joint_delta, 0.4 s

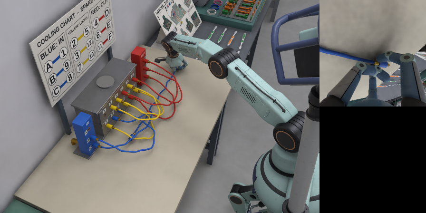R joints 27 61 40 -15 63 70, 596 -393 862, 0 -33 -95, 0 -95 33, 26, tips 0 28 103, 16 9 132, -15 8 132. Torso joints 240. Base. Camera 89 896 2014, 30 -63 -72, -91 -42 -1

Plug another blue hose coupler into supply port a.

R500499504500496501492t500500498i491495502m509495502
